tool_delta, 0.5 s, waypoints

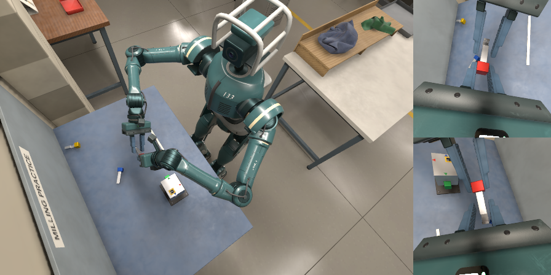R -217 882 359, 3 64 -77, -77 -47 -43, 28. L -189 871 319, -62 72 30, 76 48 43, 23. Base. Camera 1092, 8 90 44, 100 -9 0

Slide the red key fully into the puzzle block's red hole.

R479503378500499500500 L499522483493525473477
